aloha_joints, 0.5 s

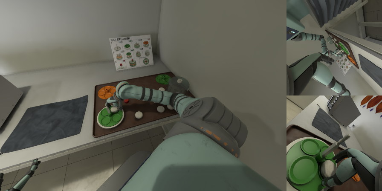R joints 26 44 -31 115 65 -86 45, 445 -172 1042, 1 -1 -100, 87 49 1, 60, tips 13 3 105, 18 76 105, 3 76 105. L joints -8 74 -16 127 -37 27 0, 369 224 1140, 90 -38 -21, 39 92 0, 81, tips 13 10 103, 18 -89 104, 3 -90 105. Torso joints 418. Base. Head -44 47. Camera 52 -54 1551, 49 -47 -73, -69 -72 0
[-0.140, 1.298, -0.277, 2.209, -0.641, 0.463, -0.001, 1.00, 0.013, 0.010, 0.103, 0.018, -0.089, 0.104, 0.003, -0.090, 0.105, 0.456, 0.761, -0.536, 2.007, 1.138, -1.492, 0.777, 0.74, 0.013, 0.003, 0.105, 0.018, 0.076, 0.105, 0.003, 0.076, 0.105, 0.418, 0.000, 0.000, 0.000, -0.763, 0.816]

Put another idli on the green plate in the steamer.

[-0.143, 1.303, -0.270, 2.215, -0.637, 0.460, 0.003, 1.00, 0.013, 0.010, 0.103, 0.018, -0.089, 0.104, 0.003, -0.089, 0.105, 0.406, 0.929, -0.428, 2.147, 1.385, -1.488, 0.636, 0.84, 0.013, -0.001, 0.105, 0.018, 0.080, 0.105, 0.003, 0.080, 0.105, 0.416, 0.000, 0.000, 0.000, -0.763, 0.815]
